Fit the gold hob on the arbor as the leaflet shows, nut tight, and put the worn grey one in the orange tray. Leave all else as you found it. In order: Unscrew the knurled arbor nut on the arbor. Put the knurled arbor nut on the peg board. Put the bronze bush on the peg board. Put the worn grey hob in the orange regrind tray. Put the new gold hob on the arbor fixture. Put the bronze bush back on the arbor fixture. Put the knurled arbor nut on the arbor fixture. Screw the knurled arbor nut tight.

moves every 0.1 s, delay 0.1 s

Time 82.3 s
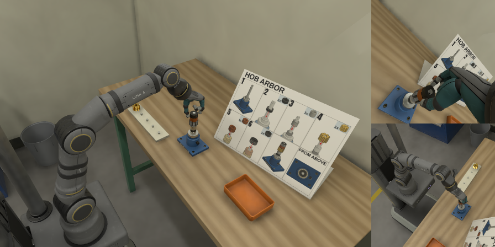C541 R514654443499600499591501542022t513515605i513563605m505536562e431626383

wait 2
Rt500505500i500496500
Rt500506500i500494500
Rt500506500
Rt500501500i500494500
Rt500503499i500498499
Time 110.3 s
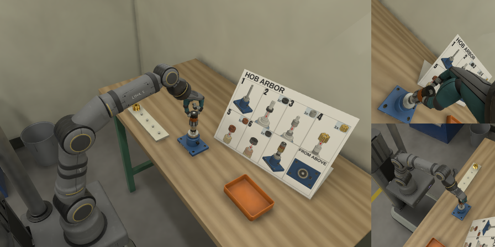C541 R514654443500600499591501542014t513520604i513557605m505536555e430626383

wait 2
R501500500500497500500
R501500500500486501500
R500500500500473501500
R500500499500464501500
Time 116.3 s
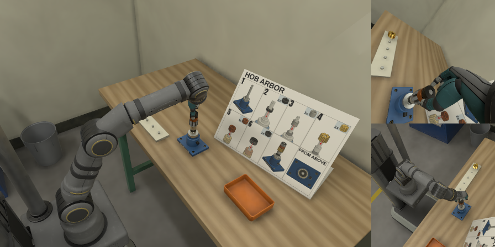C541 R513654444500600499517501599022t513515605i513563605m505536562e445631385

R501499499500539499500
R501499500500539499500
R500500500500539499500
R500499500501540499500
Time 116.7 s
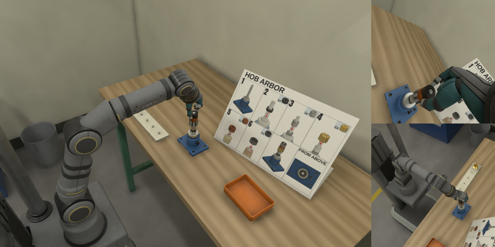C541 R514654443500600499558501582022t513515605i513563605m505536562e435627383

R500499500501540499500
R501499500501537499500
R501499500500526499500
hold
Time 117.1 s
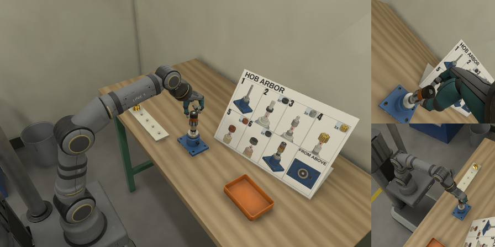C541 R513654443500600500587500548022t513515605i513563605m505536562e430626382

hold
hold
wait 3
Rt500504500i500497500
Rt500506500i500495500
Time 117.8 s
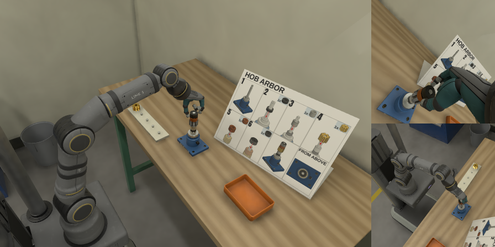C541 R514654443501600499591500542021t513515605i513563605m505536562e430626383

hold
Rt500505500i500495500
Rt500499500i500495500
Rt500504499i500497499
Rt500508498i501493498m500500498
Rt501511498i502491498m500500497
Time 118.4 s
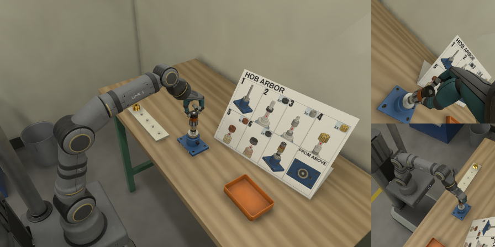C541 R514654443501600499591500542015t513519605i512558605m506536562e430626383

hold
Rt500511498i501491498m500500497
Rm500500497
hold
Rm500500497
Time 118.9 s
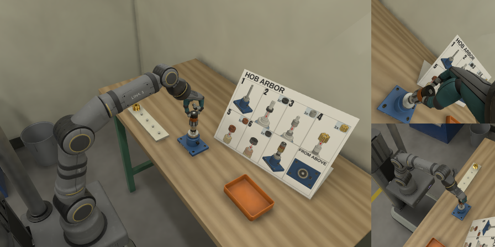C541 R514654443501600499591500542014t513520605i513557605m506537558e430626383

hold
hold
R501500500500497501500m500500498
R501500500500486501500
R501500500500473501500
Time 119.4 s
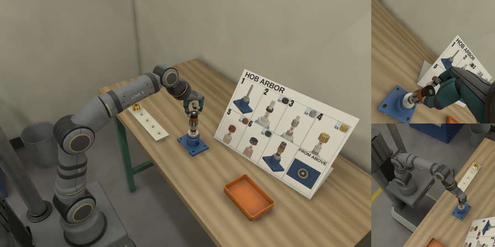C541 R514654443500600499590500544014t513520605i512557605m506537554e430626383

R501500500500464500500m500501499
R501500500500461500500
R501500500500460500500
R501500500500460501500
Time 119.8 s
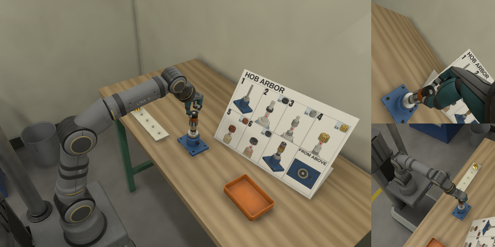C541 R513654443500600499566501575014t513520605i512557605m506537553e432626382

R501500500500460501500
R501500500500460501500
R501500500500463500500
R501500500501474500500
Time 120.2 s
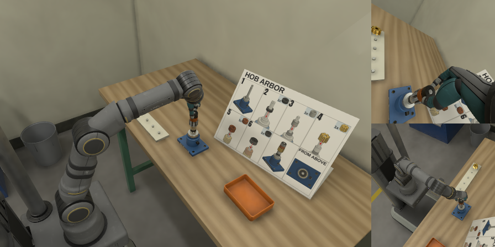C541 R513654444500600498526501597014t513520605i512557605m506538553e440629384

hold
hold
hold
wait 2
R500499500
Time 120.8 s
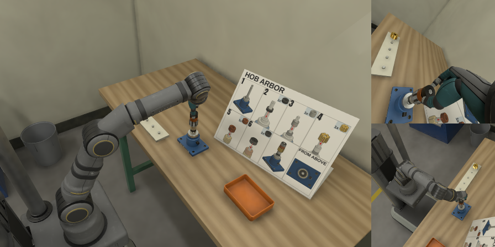C541 R513654444500600499509501600015t513520605i513557605m506538553e446632385

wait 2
R500498500
hold
R501497500
R500500500
hold
R500500500
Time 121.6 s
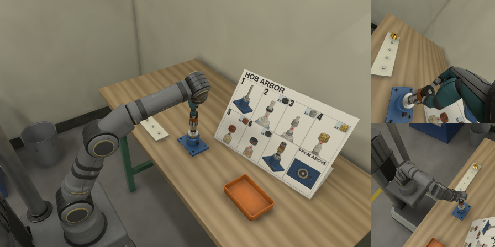C541 R513654444500600499509501600015t513520605i513557605m506538553e446632386

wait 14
Rt500506499i501495499
Rt500501500i500499500
Rt500499500i500501500
Rt500499500i500502500
Rt500498500i500502500
Rt500498500i500503500
Rt500496500i500504500m500499503
Rt499497499m500499506
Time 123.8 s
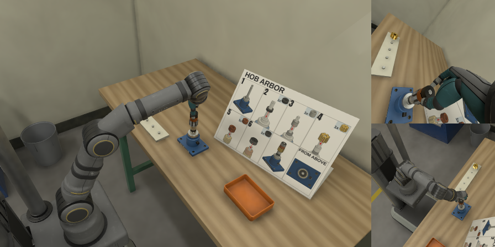C541 R513654444500600499509501600020t513517605i512561605m506538553e446632385

Rt499499499m500499506
Rm500500505
Rm500500504
hold
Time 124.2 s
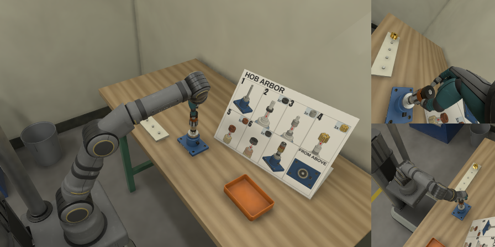C541 R513654444500600499509501600022t513515604i512563605m506536560e446632385

hold
R500500500500505500500
R500500500500517500500m500500501
R500500499500529500500
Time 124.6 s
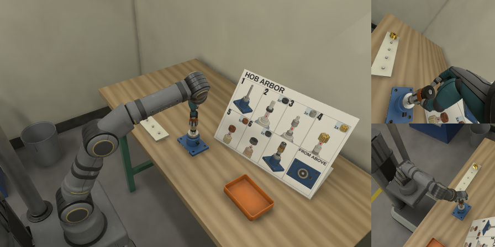C541 R513654444500600499512501599022t512515604i512563605m506536562e446631385

R500499499500537500500
R500499499500539499500
R500499500500540499500
R500500500500540499500
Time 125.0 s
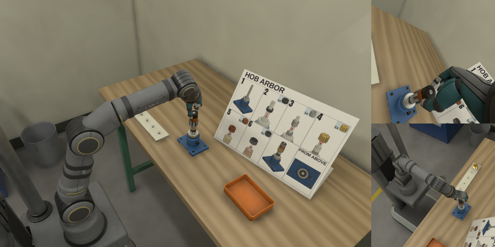C541 R513654444500600499551501586022t512515604i512563605m506536562e437627383

R501500500500540499500
R501499500500539499500
R501499500501535499500
R501499500501523499500
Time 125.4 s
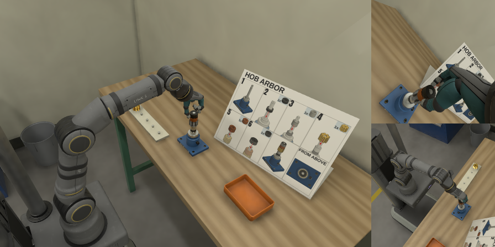C541 R513654443500600499584500555022t512515604i512563605m506536562e431626382

hold
R501500499
hold
hold
R500500500
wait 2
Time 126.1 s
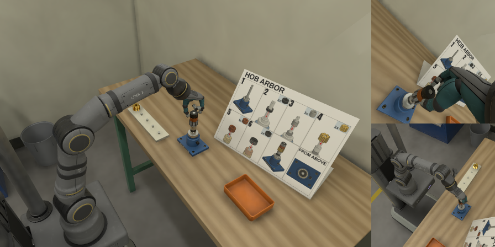C541 R513654443501600500591499542022t512515604i512563605m506536562e430626383

Rt500504500i500495500
Rt500505500
Ri500495500
Rt500504500i500495500
Rt500499500i500498500
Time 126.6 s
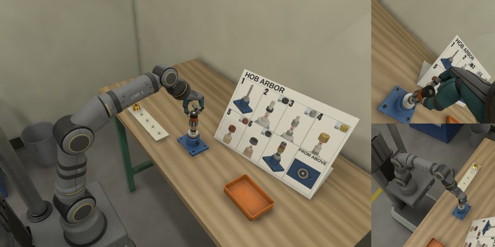C541 R513654443501600500591499542016t513519604i512559606m506536562e430626383

Rt501504500i501495499m500500499
Rt501508498i502491497m500500497
Rt501509498i502490497
Rt500509498i501490498m500500497
Rm500500497
hold
Rm500500497
hold
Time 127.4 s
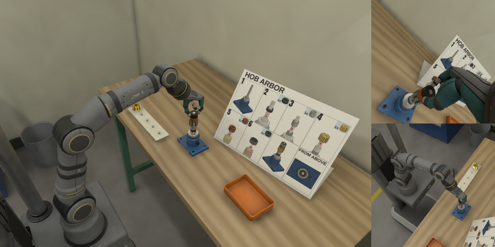C541 R514654443501600500591499542014t513520604i513557605m506536557e430626383

hold
R500500499500495500500m500500498
R500500499500484501500
R500500499500471501500
R501499500500463501500m500501498
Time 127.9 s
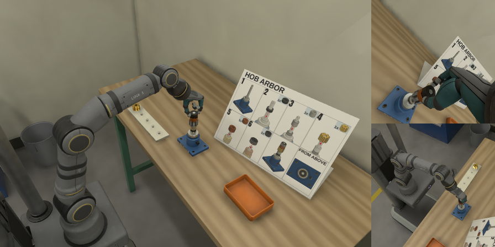C541 R513654443501600499588500547014t513520604i512558605m506536555e430626382

R501499500500460500500
R501499500500460500500
R501500500500460500500
R501500500500460500500
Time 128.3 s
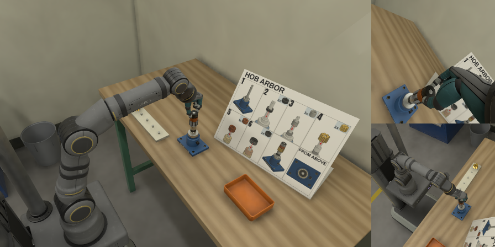C541 R513654443500600499560500580014t513520604i512558605m506537553e434626382

R501500500500460500500
R501500499500465501500
R501500499500477501500
hold
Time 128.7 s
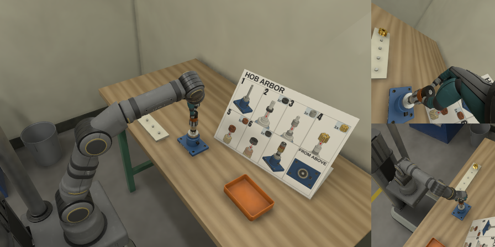C541 R513654444501600499519501598015t513520604i513557605m506537553e443630385

R501500499500497500500
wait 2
R500500500
R500499500
hold
R500498500
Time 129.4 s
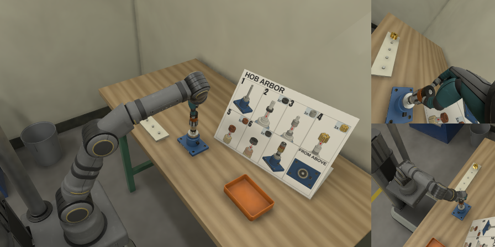C541 R513654444500600499510501600015t513520604i513557605m506537553e446631385

hold
R500498500
R500500500
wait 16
Rt500505499i501495499
Rt500501500i500499500
Rt500499500i500501500
Rt500499500i500502500
Rt500498500i500502500
Rt500497500i500503500
Rt500496500i500503500
Rt500498500i500504500m500499503
Rm500499506
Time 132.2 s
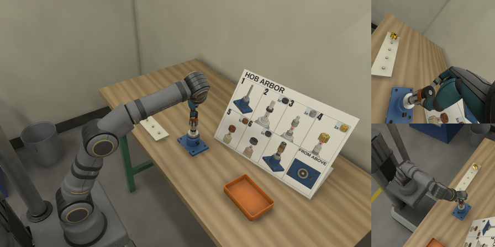C541 R513654444500600499510501600022t513515604i512562606m506537553e446631386

Ri500501500m500499507
hold
Rm499500504
hold
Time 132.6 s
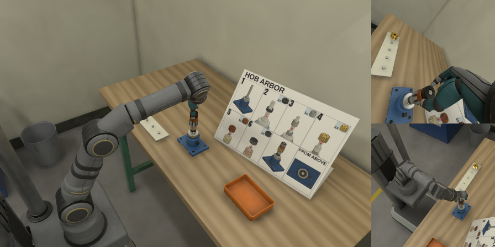C541 R513654444500600499510501600022t513515604i512563606m506536560e446631386

hold
Rt499505500i500494500m500501501
hold
Rt500505500i500493500
Rt500502500i500493500
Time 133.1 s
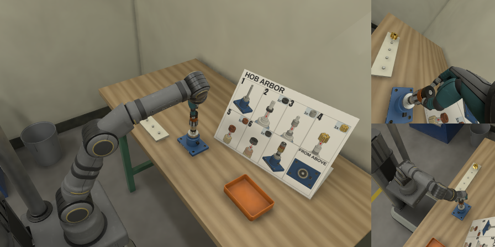C541 R513654444500600499510501600017t512518605i512559606m505537562e446631386

Rt500501500i500497500
Rt500505499i501493498m500500499
Rt501510498i502490497m500500497
Ri502490497
Rt501511498i502489497m500500497
Ri501489497m500500497
hold
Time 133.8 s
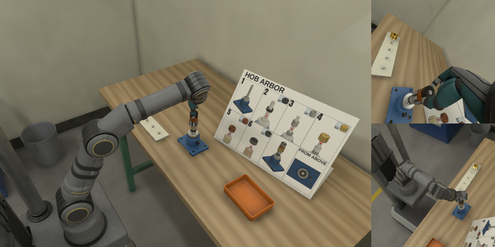C541 R513654444500600499510501600015t513519604i513556606m505537559e446631386

Rm500500497
hold
hold
Rm500500498
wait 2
Rt500506499i501494499
Rt500501500i500499500m500500501
Rt500499500i500501500
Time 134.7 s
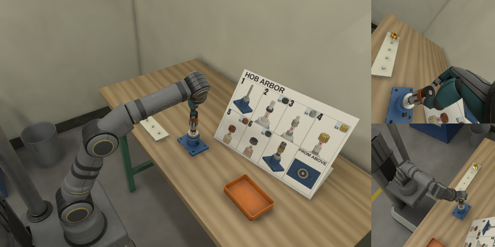C541 R513654444500600499510501600016t513518605i512558606m505537554e446631386

Rt500498500i500501500
Rt500498500i500502500
Rt500497500i500502500
Ri500503500
Rt500499500i500503500m500500503
Rt500501500m500500505
Rm500500505
Rm500500504
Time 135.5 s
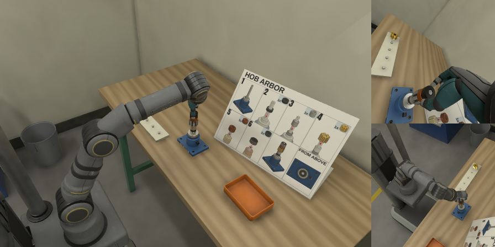C541 R513654444500600499510501600021t513516605i512562606m505537558e446631386

hold
Rm500500502
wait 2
R500500500500506500500
R500500500500518500500
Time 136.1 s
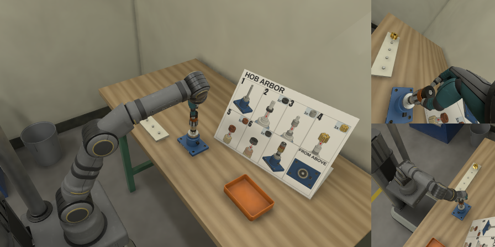C541 R513654444500600499510501600020t513516605i512563606m505537562e446631386

R500500500500530500500
R500499500500537500500
R501499500501539500500
R501499499501540500500
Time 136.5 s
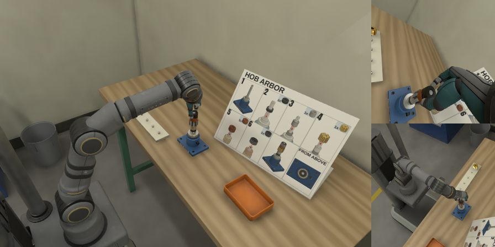C541 R513654444500600499541501591020t513516605i512563606m505537562e439628384

R500499500501540500500
R500499500500540500500
R500499500500540500500
R501500500500534500500
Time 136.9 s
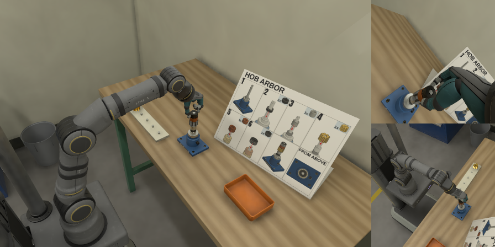C541 R513654444499600500578501563020t513516605i512563606m505537562e432626382

R501499500501522499500
hold
hold
hold
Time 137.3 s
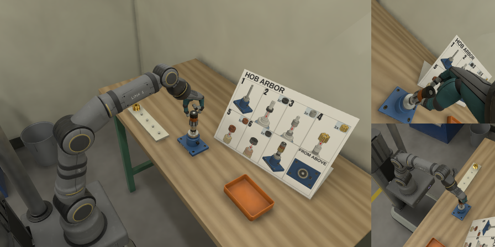C541 R513654444500600501591500541020t513516605i512563606m505537562e430626383

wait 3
Rt500506500i500493500
hold
Ri500492500
Rt500502499i501495499
Rt500506499i501492498m500500499
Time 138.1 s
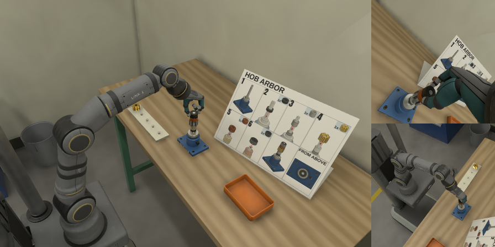C541 R513654444500600501591500542015t513519605i512558606m505537562e430626383

Rt501510497i502488496m500500497
Rt501511498
Rm500500497
Rm500500497
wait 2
Rm500500497
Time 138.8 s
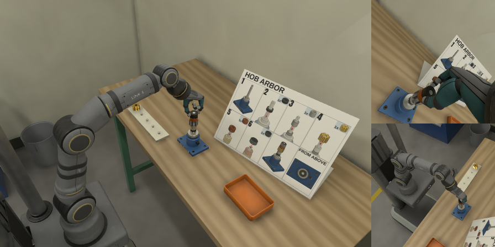C541 R513654444500600501591500542014t513520605i513557605m505537557e430626383

hold
hold
Rm500501498
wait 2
R500500500500497500500
R500500500500491500500
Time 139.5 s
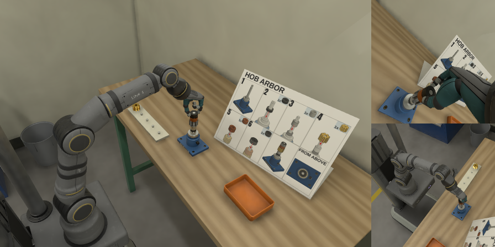C541 R513654444500600501591500542014t513520605i513557605m506538553e430626383

R500500500500485500500
R501500499500481500500t500507498i501492498
R501500499500480500500t500504499i501494499m500500501
R501500500500480500500t499504499m500499502
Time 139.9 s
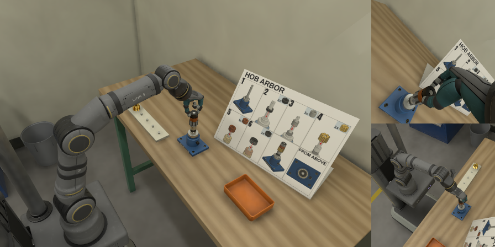C541 R513654444500600501584500554014t513520605i512557605m506538553e430626382

R500499500499480500500m500499503
R501499500500480500500
R501500499500480500500
R501500499500481500500m500500501
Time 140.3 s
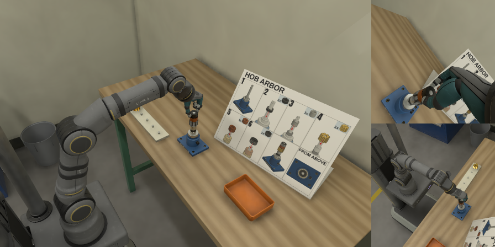C541 R513654444500600500570500572014t514520605i513557605m506537556e432626382

R501500499500481500500t499506499
R501500499500480500500t499507499i501493499
R501500499500480500500t499508498i501492498m500500499
R501500500500480500500t498509498i501491498m500501498
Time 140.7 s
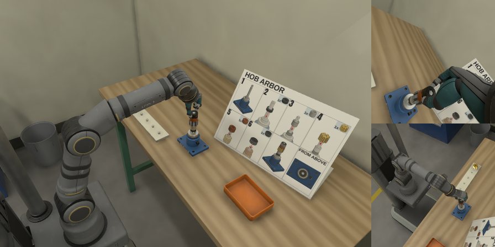C541 R513654444500600500552500586014t514520605i513557605m506537556e435627383

R501500500499480500500t498510498i501490498
R501500499499480500500t498511498m500501498
R501500499500480500500t498510498
R501500499500481500500i501491497
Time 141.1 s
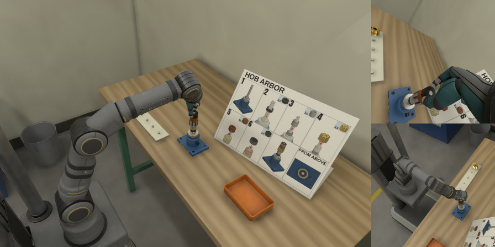C541 R513654444501600499530501595014t514520605i513556606m506538554e440629384

R501500499500483501500
hold
hold
R501500500500499500500
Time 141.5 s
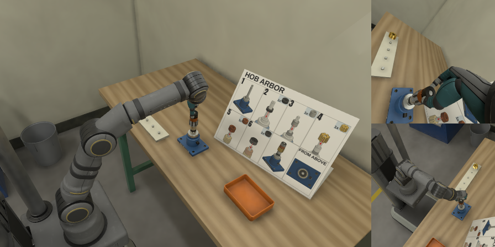C541 R513654444500600499510501599014t514520605i512556605m506538553e445631385

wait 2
Rt499506499i501495499
Rt500501500i500499500
Rt500499500i500501500
Rt500498500i500502500
Rt500498500i500502500
Rt500498500i500503500
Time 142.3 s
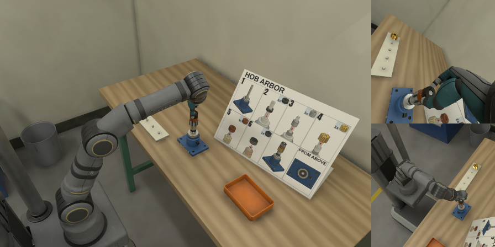C541 R513654444501600499509500600018t514518605i512558605m506538553e445631385

Rt500497500
Rt499498500i500502500m500500501
Rt499500500m500499504
Ri500501500m500499506
Rm500499506
Rm500500505
